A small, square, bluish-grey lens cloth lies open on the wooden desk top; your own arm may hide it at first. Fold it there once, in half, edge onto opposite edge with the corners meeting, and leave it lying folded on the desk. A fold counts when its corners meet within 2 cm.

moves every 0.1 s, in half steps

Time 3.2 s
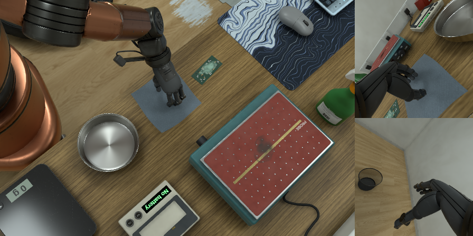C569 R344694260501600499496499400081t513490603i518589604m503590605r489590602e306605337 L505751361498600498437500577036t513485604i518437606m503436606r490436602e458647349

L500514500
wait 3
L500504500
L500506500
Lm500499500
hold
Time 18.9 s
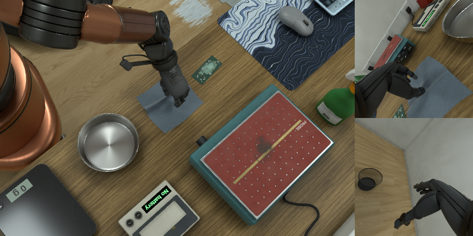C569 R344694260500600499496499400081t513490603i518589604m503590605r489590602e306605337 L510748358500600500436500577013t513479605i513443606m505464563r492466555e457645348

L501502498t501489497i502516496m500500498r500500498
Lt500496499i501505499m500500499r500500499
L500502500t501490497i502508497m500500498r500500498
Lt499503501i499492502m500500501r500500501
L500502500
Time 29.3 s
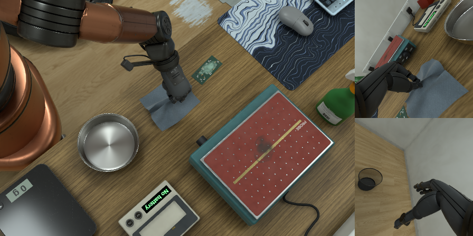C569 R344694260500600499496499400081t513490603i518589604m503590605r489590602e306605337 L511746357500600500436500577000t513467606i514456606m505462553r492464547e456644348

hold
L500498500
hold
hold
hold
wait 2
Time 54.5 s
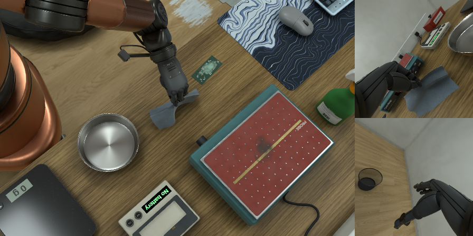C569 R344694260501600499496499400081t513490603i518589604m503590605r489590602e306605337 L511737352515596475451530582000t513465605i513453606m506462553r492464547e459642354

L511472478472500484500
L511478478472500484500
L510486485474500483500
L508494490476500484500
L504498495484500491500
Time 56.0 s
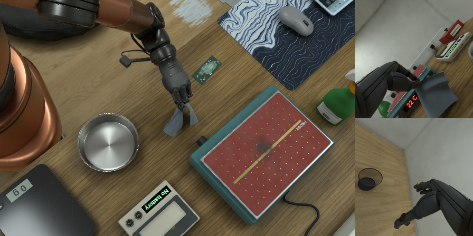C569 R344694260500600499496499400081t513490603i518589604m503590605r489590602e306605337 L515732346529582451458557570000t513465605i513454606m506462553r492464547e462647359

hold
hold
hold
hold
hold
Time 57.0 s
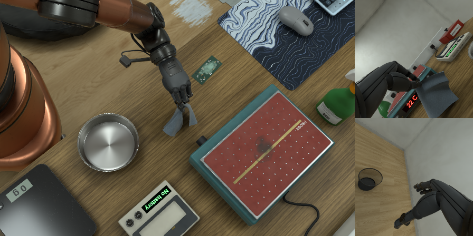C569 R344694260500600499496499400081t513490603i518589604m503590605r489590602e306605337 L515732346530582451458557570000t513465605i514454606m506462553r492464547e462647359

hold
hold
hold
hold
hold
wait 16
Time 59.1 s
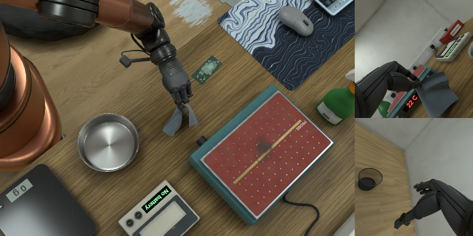C569 R344694260500600499496499400081t513490603i518589604m503590605r489590602e306605337 L515732346530582451458557570000t513465605i514454606m506462553r492464547e462647359

hold
hold
hold
hold
hold
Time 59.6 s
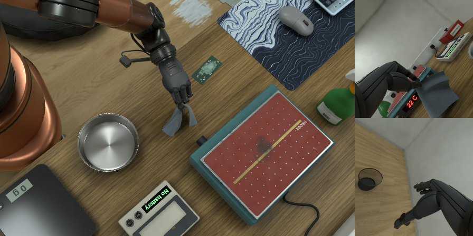C569 R344694260500600499496499400081t513490603i518589604m503590605r489590602e306605337 L515732346530582451458557570000t513465605i514454606m506462553r492464547e462647359

hold
hold
hold
hold
hold
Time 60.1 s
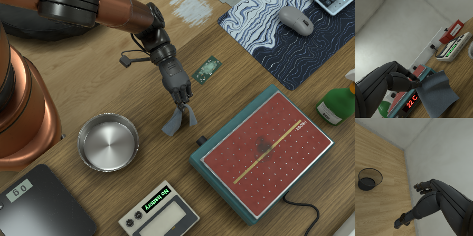C569 R344694260501600499496499400081t513490603i518589604m503590605r489590602e306605337 L515732346530582451458557570000t513465605i514454606m506462553r492464547e462647359

hold
hold
hold
hold
hold
hold
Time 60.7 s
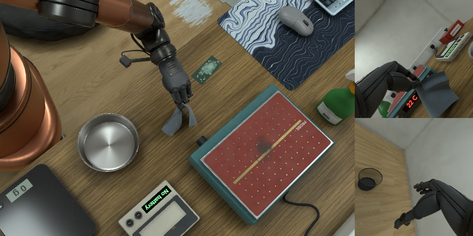C569 R344694260500600499496499400081t513490603i518589604m503590605r489590602e306605337 L515732346530582451458557570000t513465605i514454606m506462553r492464547e462647359

hold
hold
hold
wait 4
L499498497500484500500
L497498497500470500500
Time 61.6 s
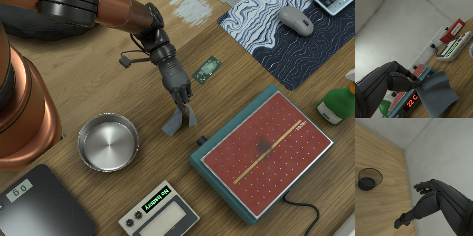C569 R345694260500600499496499400081t513490603i518589604m503590605r489590602e306605337 L515732346532582452454557568000t513465605i514454606m506462553r492464547e462646358

L495496496500464500500
L496498499500462500500
L498500499500462500500
L496502500500462500500
L495504502501466498500
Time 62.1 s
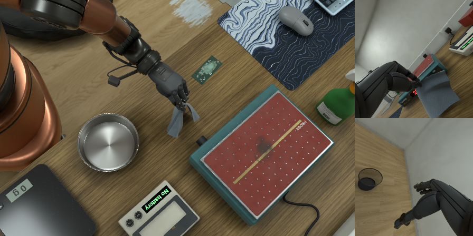C569 R344694260500600499496499400081t513490603i518589604m503590605r489590602e306605337 L514732346546582466434557549000t513465605i514454606m506462553r492464547e458640354

L493506506499470497500e506484533
L490508513498480495500e519492555
L488508525497492492500
L482514529495500491500
L479518532494500493500
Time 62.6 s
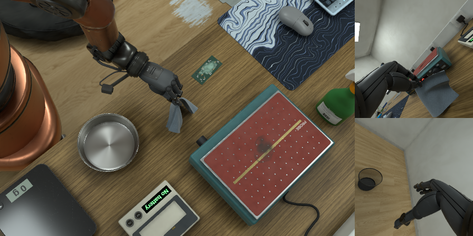C569 R344694260501600499496499400081t513490603i518589604m503590605r489590602e306605337 L512734351555578471431562537000t513465605i514454606m506462553r492464547e461641360

L477518536496504494500
L478518539499508497500
L482518536500510500500
L484518530500512500500
L488512519500510500500
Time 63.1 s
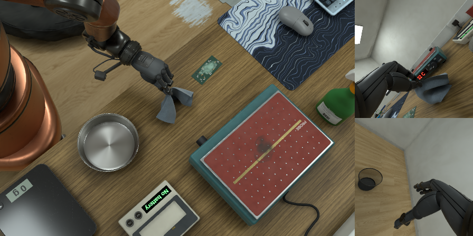C569 R344694260501600499496499400081t513490603i518589604m503590605r489590602e306605337 L506739360555577466435564541000t513465605i514454606m506462553r492464547e465649364

hold
hold
hold
hold
hold
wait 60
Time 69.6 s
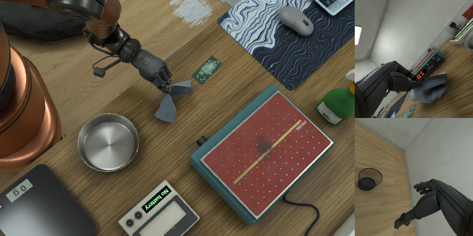C569 R344694260501600499496499400081t513490603i518589604m503590605r489590602e306605337 L505740361554577465436564542000t513465605i514454606m506462553r492464547e465650365

L501500503497508501500
L500500504495518502500
L500500504494522504500
L501498503496522505500
L501498503497522503500
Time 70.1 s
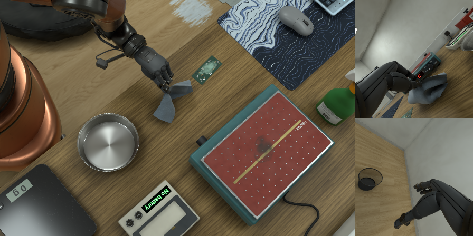C569 R344694260500600499496499400081t513490603i518589604m503590605r489590602e306605337 L506740361546577455440564549000t513465605i514454606m506462553r492464547e466652367

L500500504494522504500
L502500507494522504500
L500500504496522505500
L500500504496522505500
L500500504496522505500
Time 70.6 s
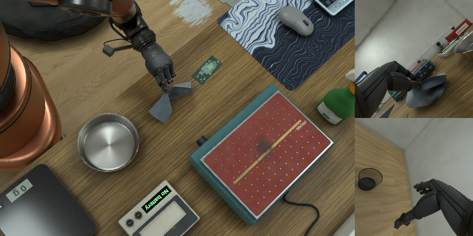C569 R344694260501600499496499400081t513490603i518589604m503590605r489590602e306605337 L505740362532576444449564557000t513465605i514454606m506462553r492464547e467656370

L500500504496520505500
L500500504496520505500
L500500504496522505500
L500500504496522505500
L500502506496522505500
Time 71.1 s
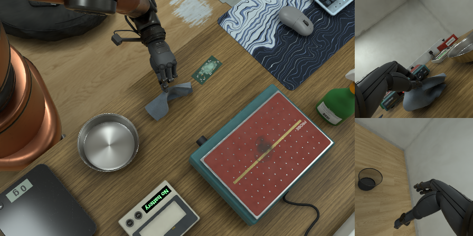C569 R344694260501600499496499400081t513490603i518589604m503590605r489590602e306605337 L505740362517575436458564564000t513466605i514454606m506462553r492464547e468660374

L500500506496522505500e504510527
L500502506498526506500
L501502509498528506500e504516534
L500502506499520504500e503514525
hold
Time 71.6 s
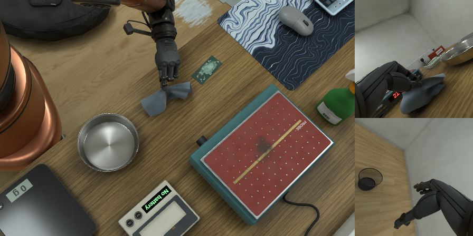C569 R345694260500600499496499400081t513490603i518589604m503590605r489590602e306606337 L504741364499574432469564570000t513466605i514454606m506462553r492464547e469664381

hold
hold
hold
hold
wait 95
L498486499515496500500
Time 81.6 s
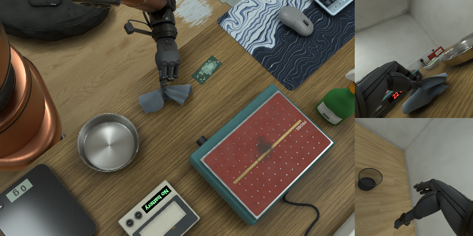C569 R344694260500600499496499400081t513490603i518589604m503590605r489590602e306605337 L504741364499574433469563571000t513466605i514454606m506462553r492464547e469664381

L496472500530494501500
L492458503533494503500
L486454509533494503500
L477456519533494503500
L466464527535496503500
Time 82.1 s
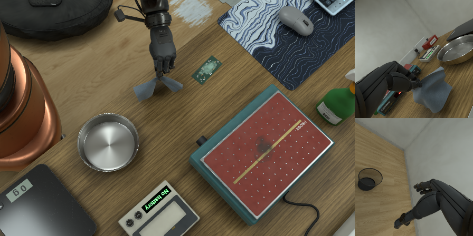C569 R345694260500600499496499400081t513490603i518589604m503590605r489590602e306605337 L500731368500591459464538585000t513466605i514454606m506462553r492464547e465643372

L454474535535496503500
L444484542534496501500
L437494550532498500500
L434502551532498502500
L441506541532500502500
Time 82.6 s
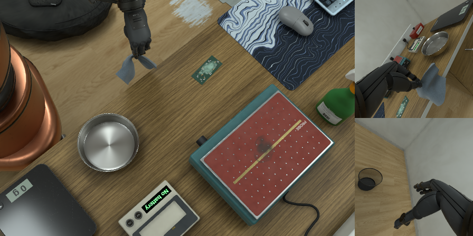C569 R344694260500600499496499400081t513490603i518589604m503590605r489590602e306605337 L485729381500599489460510591000t513465605i514454606m506462553r492464547e457628368

L451506530530506501500
L474504518520530499500e495498485
L491502505507560498500e511520489
L500502500502584501500e516532491
L502500501500596500500
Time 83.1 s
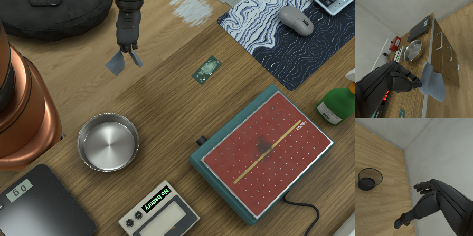C569 R345694260500600499496499400081t513490603i518589604m503590605r489590602e306605337 L480730384500600500499500600000t513465605i514454606m506462553r492464547e456628365

L500500500499588502500e509502527
L498500499499576502500e503476564
L501498503501572498500e498470570
L501496503501582498500e498480564
L500498500500594500500e500490560
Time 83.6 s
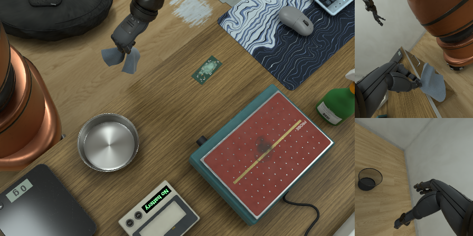C569 R344694260501600499496499400081t513490603i518589604m503590605r489590602e306605337 L479730384500600500575500566000t513465605i514454606m506462553r492464547e457625378

L501498498500602500500e502498555
L500498500503606499500e502502548
L502498501503600499500e503504542
L503500499501586498500e502508538
L501498496500556500500e501506524
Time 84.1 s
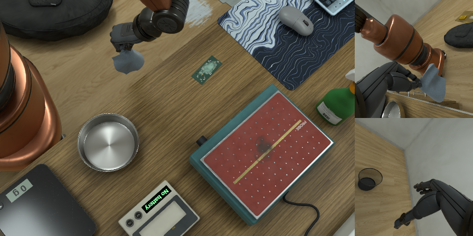C569 R345694260500600499496499400081t513490603i518589604m503590605r489590602e306605337 L480730384500600500599500486000t513465605i514454606m506462553r492464547e458626391

hold
hold
L500502500500500500500
hold
hold
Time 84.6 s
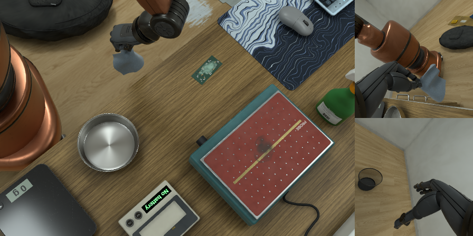C569 R344694260501600499496499400081t513490603i518589604m503590605r489590602e306605337 L480730384500600500598500481000t512465605i514454606m506462553r492464547e458626392

hold
hold
hold
hold
hold
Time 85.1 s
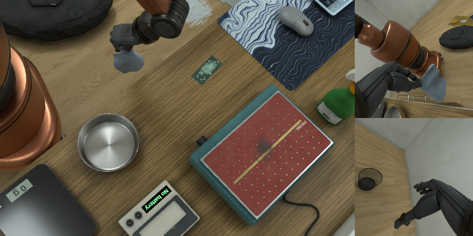C569 R344694260500600499496499400081t513490603i518589604m503590605r489590602e306605337 L480730384500600500598500481000t512465605i514454606m506462553r492464547e458626392

hold
hold
hold
hold
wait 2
L497516501500494500500
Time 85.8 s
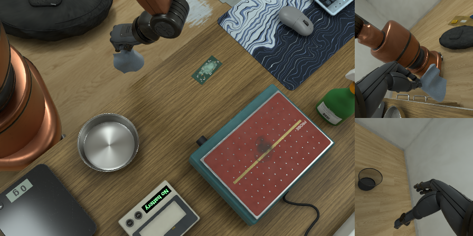C569 R344694260501600499496499400081t513490603i518589604m503590605r489590602e306605337 L480730384500600500598500482000t512465605i514454606m506462553r492464547e458626392

L499538502500486500500
L502556501500482500500
L501562498500482500500
L504560495500486500500
L507554492500490500500
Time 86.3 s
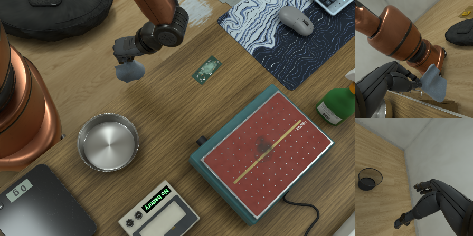C569 R344694260501600499496499400081t513490603i518589604m503590605r489590602e306605337 L480745383500600500600500496000t512465605i514454606m506462553r492464547e463637393

L515540484
L522524477
L527510470
L530504467
L530502467498498499500
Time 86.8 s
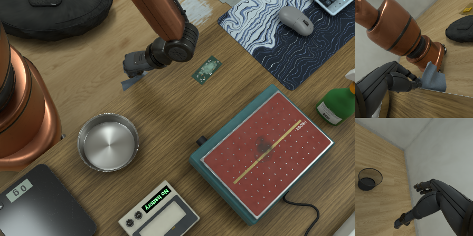C569 R344694260501600499496499400081t513490603i518589604m503590605r489590602e306605337 L487750376500600500600500497000t512465605i514454606m506462553r492464547e467646390

L530500467
L530498469
L528500468
L526500474
L522500477
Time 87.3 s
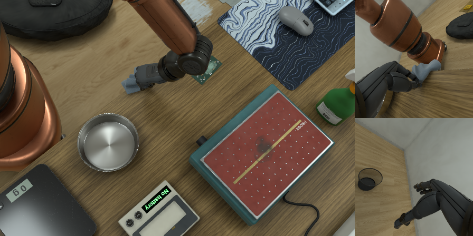C569 R344694260500600499496499400081t513490603i518589604m503590605r489590602e306605337 L495750368500600500600500498000t513465605i514454606m506462553r492464547e468653385

L513500488
L504498495
L500498500
hold
hold
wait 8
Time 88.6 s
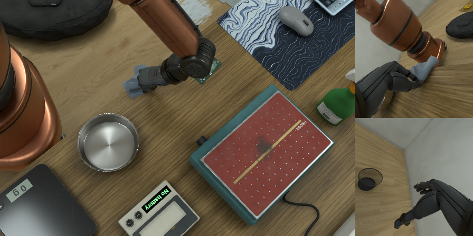C569 R344694260500600499496499400081t513490603i518589604m503590605r489590602e306605337 L496750367500600500600500498000t513465605i514454606m506462553r492464547e469654384

hold
hold
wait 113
L492488510502512501500
L482476519502524501500
L471466529500530500500
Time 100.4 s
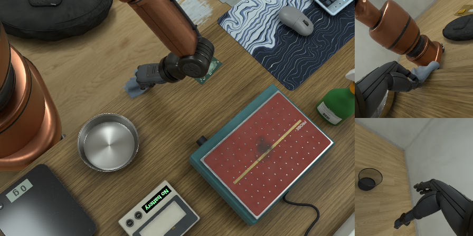C569 R345694260500600499496499400081t513490603i518589604m503590605r489590602e306605337 L494748369500600500599500489000t513466605i514454606m506462553r492464547e468651384

L463464539500532500500e484440524
L458466546500532500500e482442536
L455472549500532500500e480446535
L459480544500534500500e481456531
L464486535502532501500e486472531
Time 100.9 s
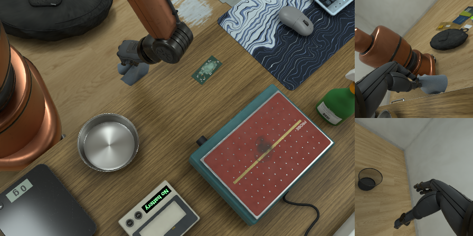C569 R344694260501600499496499400081t513490603i518589604m503590605r489590602e306605337 L483740380500600500592500460000t512466605i514454606m506462553r492464547e463636391

L478498523502526501500e492488527
L489504513500520500500e498502521
L496504505500512500500e501504509
hold
L500500500
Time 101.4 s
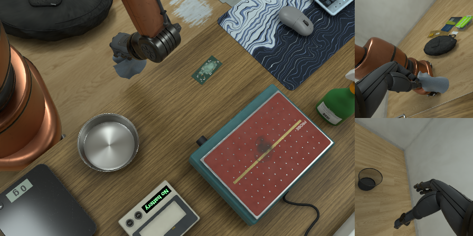C569 R344694260500600499496499400081t513490603i518589604m503590605r489590602e306605337 L480740384500600500584500446000t512466605i514454606m506462553r492464547e462635396

hold
hold
hold
hold
hold
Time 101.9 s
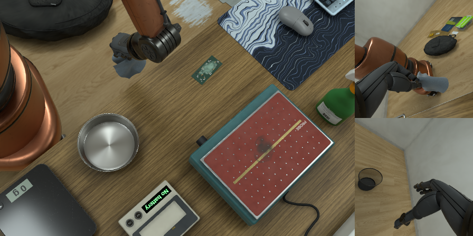C569 R344694260501600499496499400081t513490603i518589604m503590605r489590602e306605337 L480740384500600500584500446000t512466605i514454606m506462553r492464547e462635396

hold
hold
hold
hold
hold
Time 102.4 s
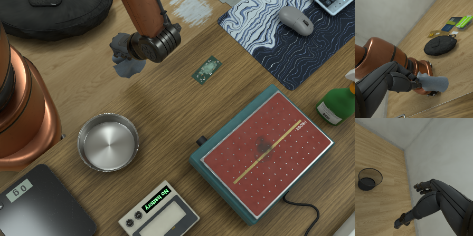C569 R344694260500600499496499400081t513490603i518589604m503590605r489590602e306605337 L480740384500600500584500446000t512466605i514454606m506462553r492464547e462635396

hold
hold
L503522499
L508544497
L516546487
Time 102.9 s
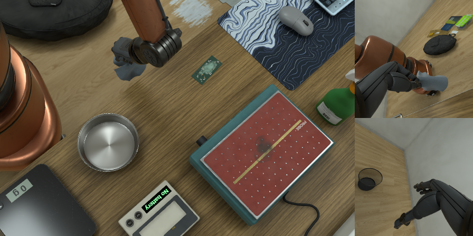C569 R344694260501600499496499400081t513490603i518589604m503590605r489590602e306605337 L481746383500600500584500446000t512466605i514454606m506462553r492464547e464639395

L525534475
L530520467
L537510461
L542502454500498500500
L546500449500496500500
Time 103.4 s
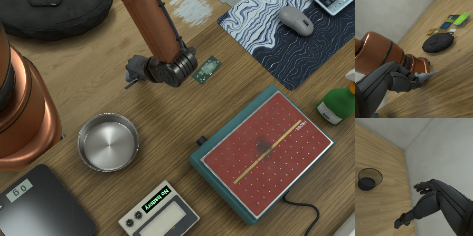C569 R344694260501600499496499400081t513490603i518589604m503590605r489590602e306605337 L491750373500600500585501447000t512466605i514454606m506462553r492464547e468650389

L549500446498494499500
L552500445498490499500
L551500447500486500500
L548502450500484500500
L540502458500482500500
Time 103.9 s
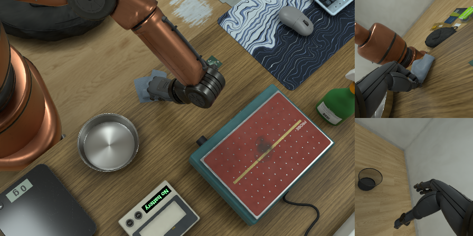C569 R344694260500600499496499400081t513490603i518589604m503590605r489590602e306605337 L504750359499600500590501457000t512466605i514454606m506462553r492464547e469665377

L533502466501482498500
L526500474501482498500
L517502483500484500500
hold
hold
